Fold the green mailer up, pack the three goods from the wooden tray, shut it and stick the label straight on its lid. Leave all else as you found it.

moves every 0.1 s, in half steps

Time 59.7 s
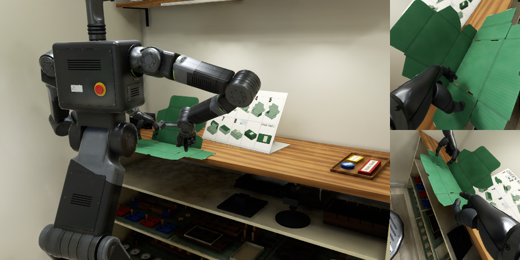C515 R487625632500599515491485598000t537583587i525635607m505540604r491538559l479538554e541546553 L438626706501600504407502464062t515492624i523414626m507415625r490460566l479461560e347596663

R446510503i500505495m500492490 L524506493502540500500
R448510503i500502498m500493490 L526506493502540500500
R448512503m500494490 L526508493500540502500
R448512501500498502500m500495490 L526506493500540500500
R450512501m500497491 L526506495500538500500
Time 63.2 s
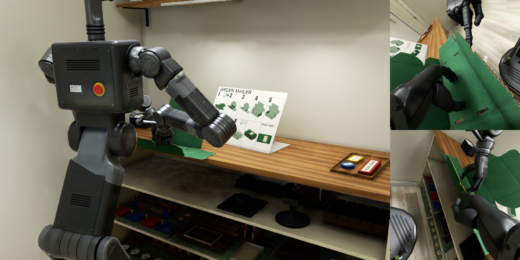C515 R463629649501600498485503599000t537583587i524637604m505540563r491538559l479538554e522585570 L456635701505600506417501555061t515492625i524416626m507415625r490460566l479461560e368587679

R556474569482492497500i495504495
R552488569484496497500i497504495
R539502556486500499500i499504495
R528508539490502499500i501505495 Li500492500
R517508523i502504496
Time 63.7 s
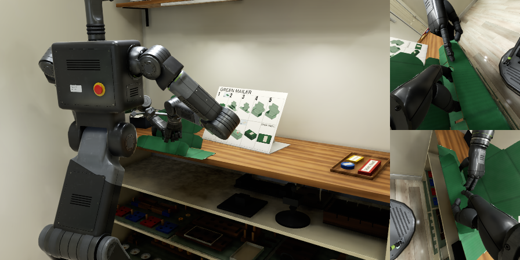C515 R472628660503599486481514597000t537583587i525640601m505540563r491538559l479538554e527582584 L456635701505600506417501555062t516491625i524415626m507415625r490460566l479461560e368587679

Ri503501499 Lt497500499
Ri502500500
R502502508i500499501
Ri497498502
Ri494497503 Li501491500
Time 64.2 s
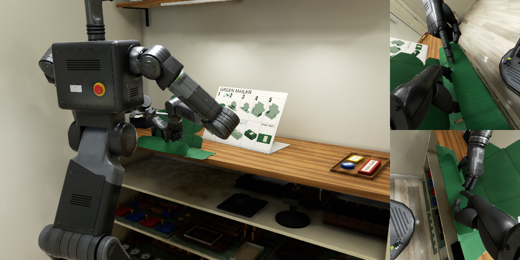C515 R472628661503599487481514597000t537583587i528638603m505540563r491538559l479538554e527582585 L456635701505600505417502555062t515492624i523415626m507415625r490460566l479461560e368587679

R502504504i492497503
Ri491497503
R504506504i490498502 Lt497500501
hold
Ri493501498
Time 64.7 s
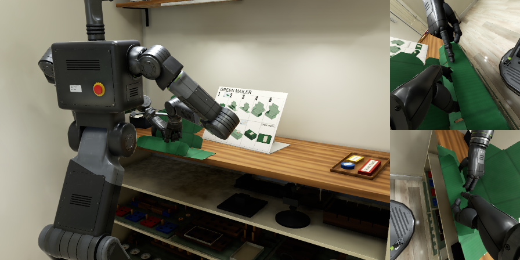C515 R472628661503599487480513597000t537583587i523637604m505540563r491538559l479538554e527582585 L456635701505600505416501555061t515491624i523414626m507415625r490460566l479461560e368587679

R508506506i496504495 Li501492499
R508506506496504500500i498505495 Lt497502500
Ri501505495
R508504508i502504495
Ri503504495 Lt497503500
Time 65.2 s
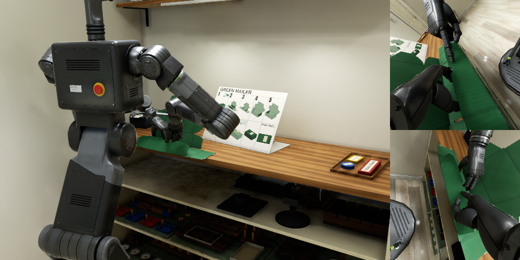C515 R472628661502599486481514597000t537583587i527639603m505540563r491538559l479538554e527582584 L456635701504600505416501555061t515490624i524414625m507415625r490460566l479461560e368587679

R504504508i502504495 Lt497504500
hold
R502504506i497505495
R502504506i494505495 Lt497504500
Ri491505494
R504504508496502498500i490504494 Lt497505500i501493500
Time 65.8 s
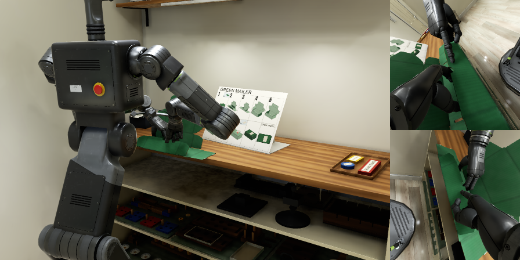C515 R472628661502599486481514597000t537583587i527640601m505540563r491538559l479538554e527582584 L456635701504600505416501555061t515490624i524414625m507415625r490460566l479461560e368587679

Ri490504494
Ri490504494
Lt497505500
Ri491504494
R509504510i493504494 Lt496506500
hold
Ri495504494
R502500502500506498500i496505495
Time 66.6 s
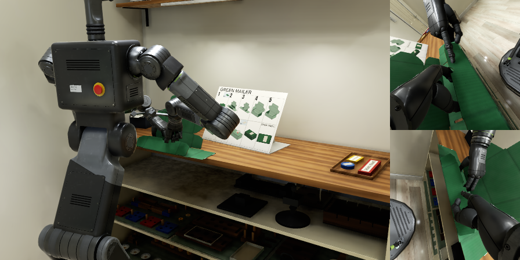C515 R472628661503599486479514597000t537583587i525640602m505540563r491538559l479538554e527582585 L456635701504600505416501555061t515491624i524415626m507415625r490460566l479461560e368587679

R493492488502506500500 Li501492499
R483488475506504502500i498504495 Lt496506500
R478488467508504502500i501499500
R474496463508504502500i503494506
R470504464508504502500i503494506e492504464 Li501490500
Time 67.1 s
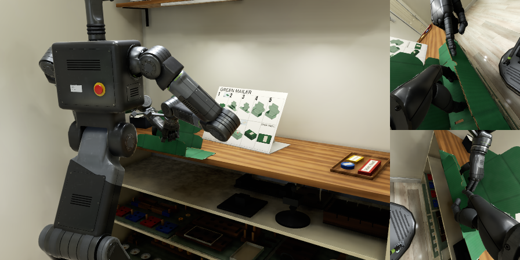C515 R468626655502600492482508598000t537583587i525642599m505540563r491538559l479538554e526583578 L456635701504600506416500555062t515493625i524416625m507415625r490460566l479461560e368587679

R468512462508506502500e488508461
R468518462510508501500 Li501489500
R474518459508516506500
R488514459503526510500
R500512460499532514500 Li501489500
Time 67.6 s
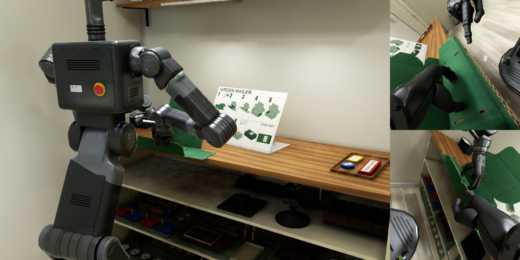C515 R461630644497600499493501600000t537583587i527638602m505540563r491538559l479538554e522584566 L456635701504600506416500555062t515492625i523416625m507415625r490460566l479461560e368587679

R506512462497534516500 Lt496504499i501488500
R506512464497536516500
R506508464495536516500
R506508470497536514500
R509510479499536514500 Li501488500
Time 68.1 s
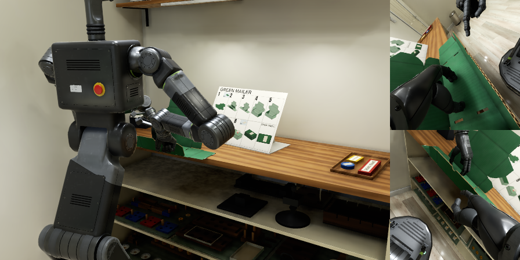C515 R462632634483599500524504597000t537583587i527638602m505540563r491538559l479538554e519582553 L456635701505600505417501555062t515492624i523415625m507415625r490460566l479461560e368587679

R511512489501536514500e484494467
R514514495501536516500e484496471
R514514499503536514500e483498473
R516512501503538514500 Li502488500
R512508501503530512500 Lt496505501
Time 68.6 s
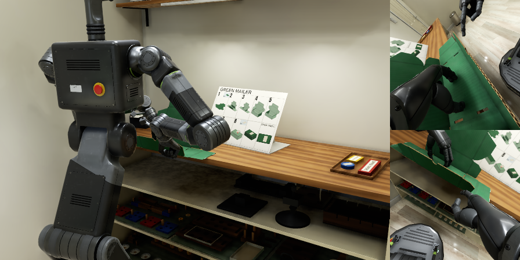C515 R464635633472596509552507585000t537583587i527638602m505540563r491538559l479538554e514581546 L456635701505600505417502555062t515492624i523415626m507415625r490460566l479461560e368587679

hold
Li501487499
R502500504 Lt499500500i500492499m500501500
Lt501485499i499504500m500507499r500500498l500500498
Lt502472496i498513500m499513497r500500497
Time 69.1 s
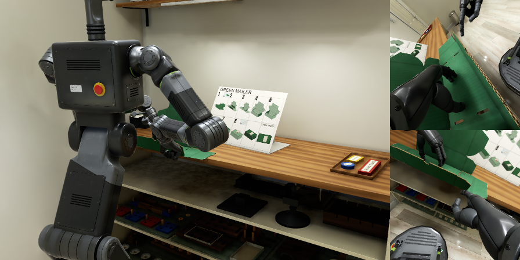C515 R465636632470595512558508581000t537583587i527638602m505540563r491538559l479538554e513581544 L456635701504600506417500555067t514493625i525406626m506416625r490460566l479461559e368587679

Lt503463493i498519500m499516496l501500497
R502500504 Lt503467494m500508498r500500497
R504500506 Lt503484498i498519500m500499501r500500497l501499497
Lt499522504i500511500m501490503r500500502l500500502
Lt498530505i500505500m500485503r500499503l500501503
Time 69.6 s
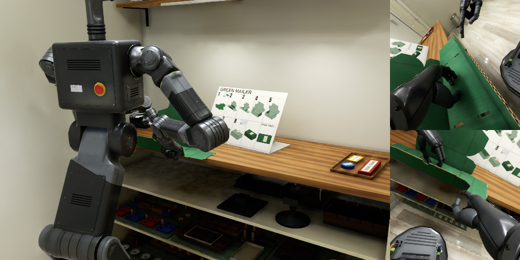C515 R466636633470595512558508581000t537583587i527638602m505540563r491538559l479538554e513581544 L457635700507600504417504556029t516464621i524412625m506428623r490460562l479460556e368587679

Lt499527503i500505500l500501503
Lt499530502i500505500r500500502l500500502
Lt499532502
R498500504 Lt499534501
Lt499533500i499505501
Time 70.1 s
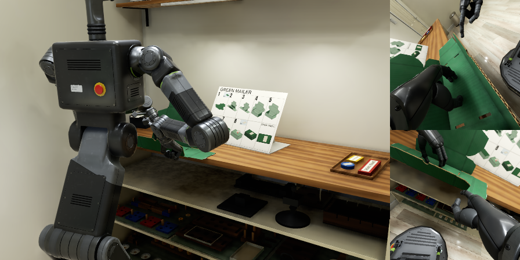C515 R466636633470595512558508581000t537583587i527638602m505540563r491538559l479538554e513581544 L458635700506600505417502556049t516477623i524414625m506414625r490460566l479461560e369587679

Lt499535499
R500500508 Lt500533497
R517502523 Lt501522496
R536504540500500502500 Lt500490501
R545498552500494504500 Lt500482503i500509501
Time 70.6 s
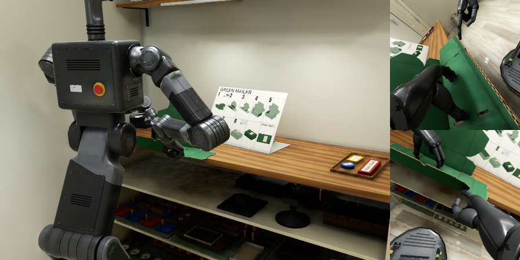C515 R468636635470595512557508581000t537583587i527638602m505540563r491538559l479538554e515581547 L456635700507600504417504555088t515514621i524410625m506414625r490460566l479461560e368587679

R541488556500486506500 Lt500480503i500510501
R529482557496476506500 Lt500478502i499512501m500501500
R521482553494466506500 Lt501478500i499513500
R510484545492462506500 Lt501479500i499514500
R506486536492460506500 Lt502479500i499515500
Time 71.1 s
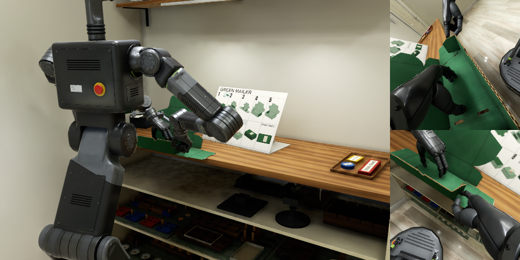C515 R475633648463593501538514592000t537583587i526637604m505540563r491538559l479538554e527576560 L456635701505600505417501555071t514498624i524410625m506414625r490460566l479461560e368587679

R500486528490460507500 Lt502481499i499516500
R495488522490460509500 Lt503482499
R487492519487462513500 Lt503482499i499517499
R481494513483466515500 Li498517499
R472496508481468519500t499498500i501500500 Lt503488500i498517499
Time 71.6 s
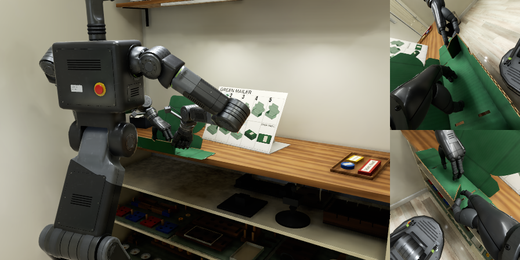C515 R474630652458589479505525597000t536584586i526638603m505540563r491538559l479538554e534572572 L457635700505600505417501556061t514489623i524413625m506414625r490460566l479461560e368587679

R480496503477472521500t499495503 Li498517500
R517492517475478513500t499492505 Lt503490501
R558486533474488503500t500492504 Lt504491501
R576482532475500491500t499500498 Lt504492501
R575482522477512485500t501505495 Lt504493501i499512499
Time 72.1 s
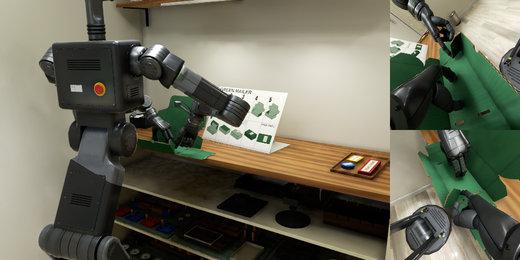C515 R481628655457579456489544589000t535576589i527638603m505540563r491538559l479538554e536570584 L457635701505600506417501555057t514488624i523417626m506414625r490460566l479461560e368587679

R571484510483518477500t501507495 Lt504494500
R568488504486520473500 Lt504494500i499511499
R566492500490520468500t501502499 Lt504495500i500507500
R564496505492520468500t501501500 Lt504496500i500506500
R555502525501516476500t501501501 Lt504497500i500505500
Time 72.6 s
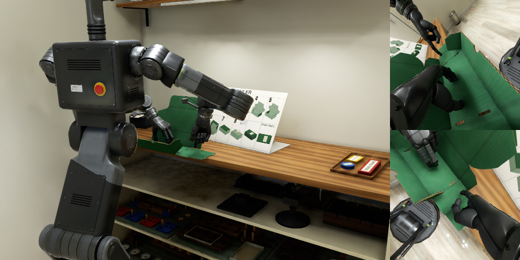C515 R499625656467583454515553584000t537582585i527638603m505540563r491538559l479538554e539565585 L457635701505600506417501555056t515488625i523420625m506414625r490460566l479461560e368587679

R543508550509512485500 Li500504500
R511522559518506491500 Lt504498501i500503501
R481534549524502491500 Lt504499501i500502501
R465526514526500493500 Lt503500501i500501501
R457510482526496495500 Li500500501
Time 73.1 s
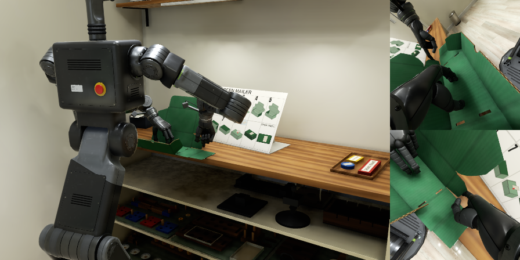C515 R502630666473591469527538589000t537583586i518638602m505540563r491538559l479538554e537569586 L457635701505600506417501556056t515489625i523421626m506414625r490460566l479461560e368587679

R452498465524488495500 Lt503501500i500498500
R448494465522480495500e508484458 Lt503501500i500496500
R451496481518470495500 Li500495500
R462500496514464491500 Lt503502500i501494501
R472506508511462487500 Lt503503500i501494501
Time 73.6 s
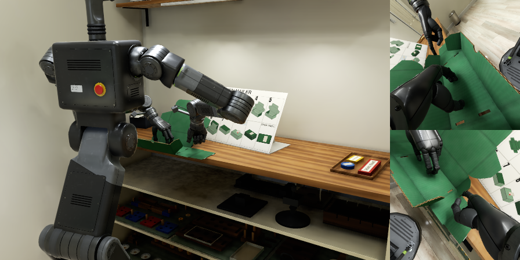C515 R494629660483597485516518597000t537583586i520638603m505540563r491538559l479538554e538566577 L457635701505600506417501555056t515488624i523419625m506414625r490460566l479461560e368587679

R479512511511462485500 Lt504505500i501493501
R487510517511464483500 Lt503506500i501493500
R493508518511466481500 Lt503507500i501492500
R499504524509468479500 Lt503508500
R502504528509468479500 Lt503509501i501491501
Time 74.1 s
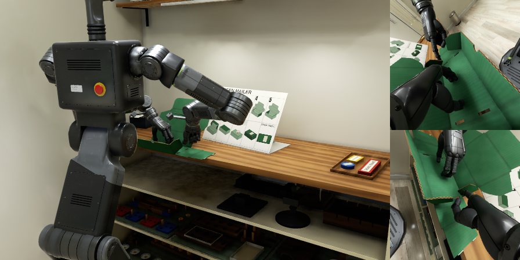C515 R492632664502600492489508599000t537583586i525637603m505540563r491538559l479538554e538568579 L456635701505600506417501555056t515487624i523418625m506414625r490460566l479461560e368587679

R504502532507468478500 Lt503510501
R506504532505470476500 Lt503511501i501489500
R508502536503472476500 Li501488500
R506500540499474474500 Lt503512500i501487499
R508496544494476472500 Lt502513499i501487499
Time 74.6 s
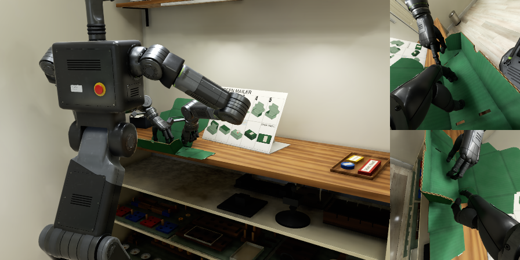C515 R495632671523597499466509594000t537583586i527637603m505540563r491538559l479538554e537569587 L457635701505600506417501556057t515488625i523418626m506414625r490460566l479461560e368587679

R506496542492480470500 Lt502514499i502486499
R506496528495488480500
R503498514 Lt502513500
Li501494500
Li500495500
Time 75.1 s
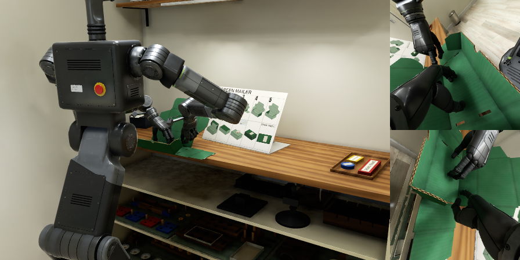C515 R496631677537593499459517589000t537583586i527637603m505540563r491538559l479538554e535571594 L457635701504600506417500555064t515490624i524410625m506414625r490460566l479461560e369587679

R498500502 Lt502513499i500499500
Li500500501
Li500501500
R496502502 Li500502501
Lt502509500i500504501
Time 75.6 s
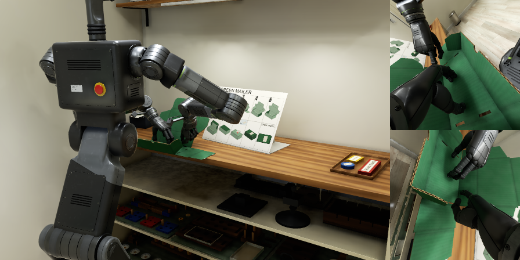C515 R496631677536593499459517589000t537583586i527637603m505540563r491538559l479538554e535571594 L457635700505600506417501555069t515495624i524408625m506414625r490460566l479461560e369587679

Lt502507500i499505501
Lt502506500i499506500
Lt502505500i499507500
Lt503504500i500508500
R493496486494504502500 Lt503503500i500509500
R481488453484508505500 Lt503502500i500510500
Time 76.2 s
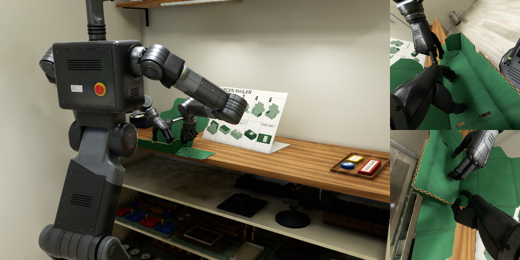C515 R496631676536593497460518590000t537583586i527638603m505540563r491538559l479538554e535571594 L457635700505600506417501556069t515496624i524409625m506414625r490460566l479461560e369587679

R477474439480516509500 Lt503501500i499511500
R475462451485524515500 Lt503500500i499512500
R476456469491530519500 Lt503499500i499513500
R477456475495532518500 Lt503498501i499514501
R479458473499532518500 Lt503497501i499514501
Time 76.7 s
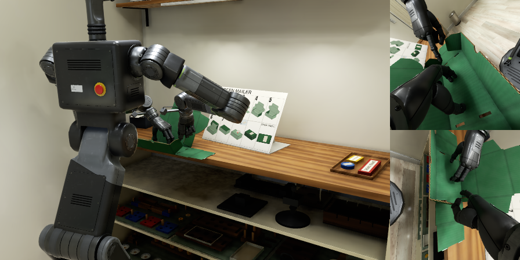C515 R490623663522596482475523594000t537583586i527638603m505540563r491538559l479538554e537569590 L457635700505600506417501556069t515496624i524410625m506414625r490460566l479461560e369587679

R482464471505532520500e512484467 Lt503496501i499515501m501500500
R486470469509532520500e514480457 Lt503496501i499516500
R486474467509530520500 Lt503495501i499517500
R487480475507524516500 Lt503494501
R491488490 Li499517499m499500500
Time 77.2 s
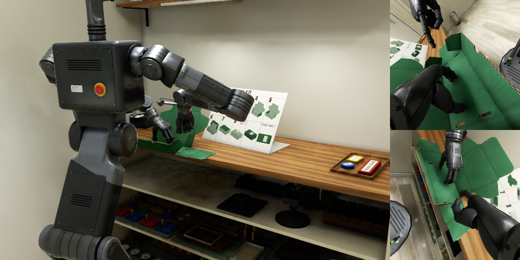C515 R485616655503599485496515599000t537583586i527638603m505540563r491538559l479538554e539565581 L457635700505600506417501555068t515496624i524411625m507414625r490460566l479461560e369587679

Lt503493500i499518499
Lt503492500
hold
R500500502500500500500 Lt503492500
Lt503491500
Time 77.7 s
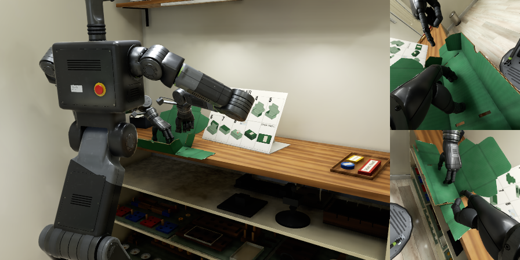C515 R485615655500599486499514599000t537583586i527638603m505540563r491538559l479538554e539565580 L457635700505600506417501555065t515495624i524415625m506414625r490460566l479461560e368587679

R498500508500498500500t495464531i498461521m500504536r500503507l500501504 L486510505
R495498520502492500500t484433538i497454522m501538560 L484468509500498504500t503490500
R491494527502490500500t485437532i498460516 L481436511500492502500
R489492525502488500500t486459511i499478504m501536524l500501503 L478424507498482500500t499502500i501494500
R489492521502488500500t489479501m501519505 L464440504496472502500t498506500i501487501
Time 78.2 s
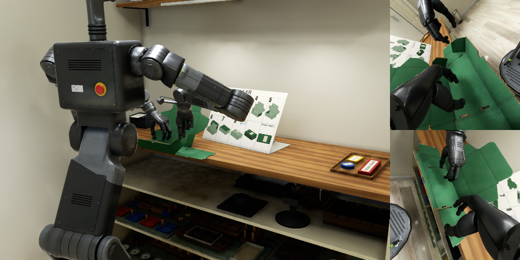C515 R484614659501599487493513599049t523519624i524590625m506576623r491540566l479539558e539566583 L453626702503600505414500550050t518486624i523428625m506414625r490460566l479461560e364585681

R491492521504488500500t492489500 L456456504496466502500i501487501
R493492522504488500500 L452464507496462502500t498504500
R491494521502488502500 L450468509494460502500
R491494523502488502500 L450468509494460502500
R491492523502488500500 L450474509494462502500
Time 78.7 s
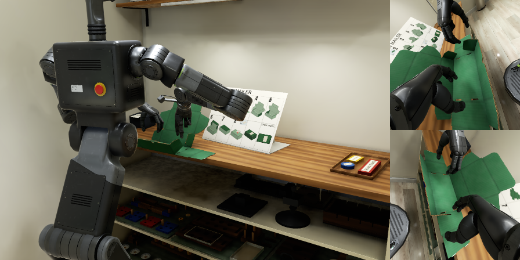C515 R482613664501599489483511598063t515508624i524585625m506586625r491541566l479539560e538566587 L443617703501600502403500523062t515492624i524415626m506414625r490460566l479461560e351586679

R493490524504488500500 L450478503492462500500
R493490522504488500500 L452488499492462500500
R491492521502488502500 L454494497490462501500
R491492523502488502500 L454498495490462501500
R491492525502490500500 L452498495490462501500
